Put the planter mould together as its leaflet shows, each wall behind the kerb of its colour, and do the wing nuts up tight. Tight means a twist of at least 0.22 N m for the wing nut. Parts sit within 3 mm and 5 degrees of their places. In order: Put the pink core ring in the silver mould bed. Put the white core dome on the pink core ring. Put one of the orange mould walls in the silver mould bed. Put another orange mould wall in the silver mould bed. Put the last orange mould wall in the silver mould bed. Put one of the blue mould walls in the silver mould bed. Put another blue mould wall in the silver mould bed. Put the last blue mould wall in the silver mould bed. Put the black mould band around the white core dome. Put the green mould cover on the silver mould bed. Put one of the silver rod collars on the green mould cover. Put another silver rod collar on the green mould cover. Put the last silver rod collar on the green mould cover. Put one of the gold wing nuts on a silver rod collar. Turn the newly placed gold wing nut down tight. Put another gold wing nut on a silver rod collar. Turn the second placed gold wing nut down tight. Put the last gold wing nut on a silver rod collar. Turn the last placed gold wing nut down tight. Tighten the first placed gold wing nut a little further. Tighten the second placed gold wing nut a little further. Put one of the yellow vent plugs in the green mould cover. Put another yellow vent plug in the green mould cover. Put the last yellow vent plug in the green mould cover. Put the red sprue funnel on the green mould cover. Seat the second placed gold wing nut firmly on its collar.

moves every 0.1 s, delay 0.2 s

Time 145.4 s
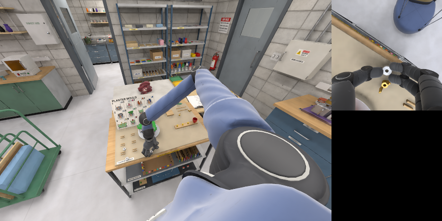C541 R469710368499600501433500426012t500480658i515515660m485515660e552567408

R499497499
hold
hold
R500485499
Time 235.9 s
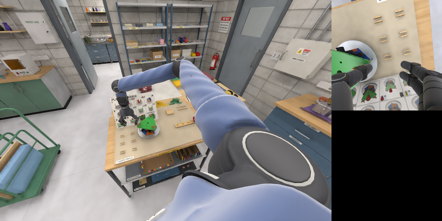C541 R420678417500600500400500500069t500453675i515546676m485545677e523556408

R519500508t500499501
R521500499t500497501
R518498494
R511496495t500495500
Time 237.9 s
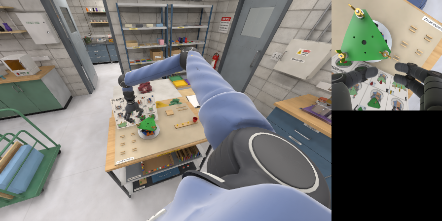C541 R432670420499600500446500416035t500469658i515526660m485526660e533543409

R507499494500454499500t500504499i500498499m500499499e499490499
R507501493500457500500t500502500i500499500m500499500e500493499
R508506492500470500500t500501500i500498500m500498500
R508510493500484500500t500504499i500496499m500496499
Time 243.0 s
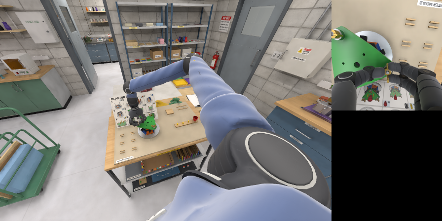C541 R438680416500600501400500491004t500485658i515511660m485513661e538553409

hold
hold
hold
R501499498500516501500
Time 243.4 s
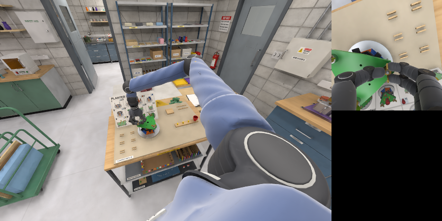C541 R438680416500600501400500507004t500485658i515510660m485514661e538553409

R501499498500532501500
R501499498500537500500i500492495m500487492e502510500
R501499498499538500500
R501499497500538501500
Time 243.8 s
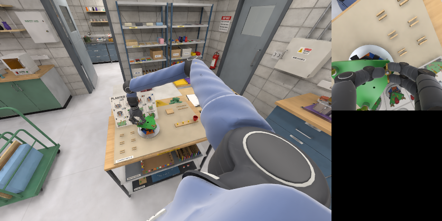C541 R438677416500600501413500549005t500485658i515510660m485515661e539553409

R501499498500536500500e502508500
R501500498500523500500t500510495i500494496m500485491
hold
hold
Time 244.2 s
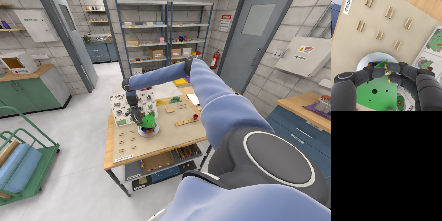C541 R438674416500600501439499579005t500485658i515509659m485516661e540553409

R502500498
R502500498500503500500i500495497m500483491
R502500498500513500500
R501500498500522500500
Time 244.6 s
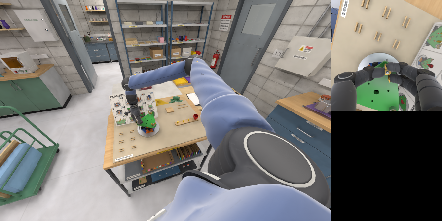C541 R438674416500600501440499580005t500485658i515509659m485516661e540554409

R501500498500517500500
hold
Ri500496498m500484491
hold
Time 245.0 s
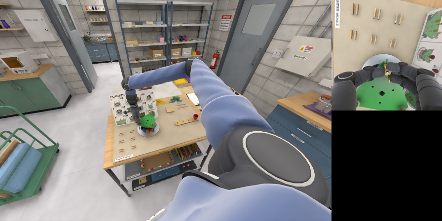C541 R438674416500600500457500590005t500485658i515508659m485516661e540555409

Rt500507496i500497498m500488493
R502499498t500502499i500499499m500495498
Rt500499500i500501500m500500501
R502499498t500498500i500502500m500501500
R502499498t500496500i500504500m500502499
R502498498t500495500i500505500m500503499
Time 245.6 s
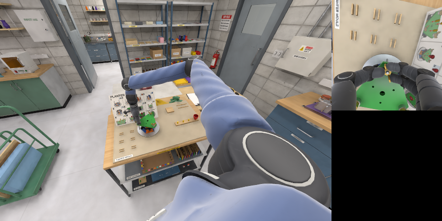C541 R438674416500600500458500591008t500484658i515509659m485519662e540555409

R502496498t500492501i500513501m500507499
R501487498i500513501m500507498e502493500
R501478498500498500500m500505498e502480500
R506475497500486500500t500499500i500503500m500499499e505473499
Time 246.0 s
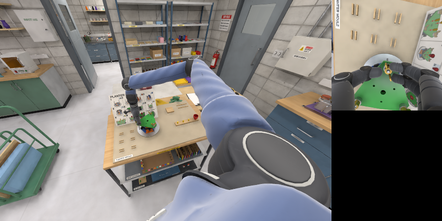C541 R438669415500600501458499591026t500476659i515522660m485526660e541551409

R512476497500472500500m500497500e510474499
R517485495500462500500e514485499
R517491495500457500500e515490499
R518497495500455499500e514494498
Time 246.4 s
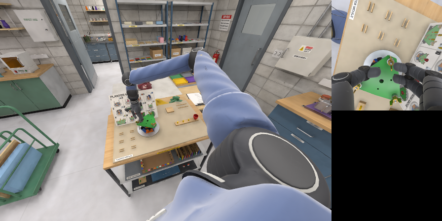C541 R443664415499600501428499569026t500475658i515524660m485524660e546544409

R517497496500454499500e514494498
R516496496500454499500e513494498
R515495496500454500500e512492498
R516498495499454499500e512494498
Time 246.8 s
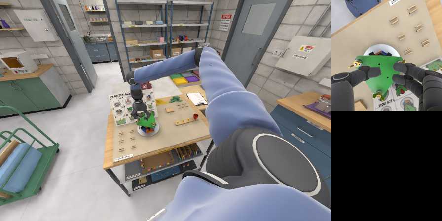C541 R451662413500600501400500498026t500475658i515524660m485524660e552539408

R515496496500454499500e511494498
R515498496500455499500e512496498
R515497496500455500500e513494498
R516497495500455500500e516500498
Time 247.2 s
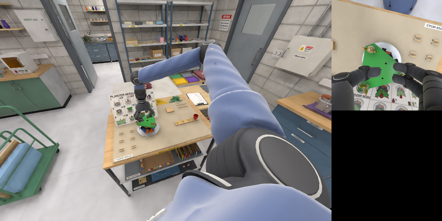C541 R457661412500600501419500441026t500475658i515524660m485524660e558536407

R517496495500456500500e517503498
R520498495500456499500e519502497
R521497495500456499500e519498495
R521503494500467499500e519501496
